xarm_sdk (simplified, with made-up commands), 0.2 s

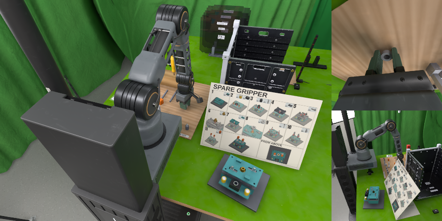R 444 -31 27, 0 0 -100, -97 23 0, 26. Base. Camera -363 -300 851, 63 31 -71, 37 -93 -7
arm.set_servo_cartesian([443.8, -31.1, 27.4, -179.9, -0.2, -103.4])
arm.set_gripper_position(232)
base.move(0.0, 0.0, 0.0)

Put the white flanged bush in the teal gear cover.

arm.set_servo_cartesian([443.8, -31.1, 32.9, -179.9, -0.2, -103.4])
arm.set_gripper_position(0)
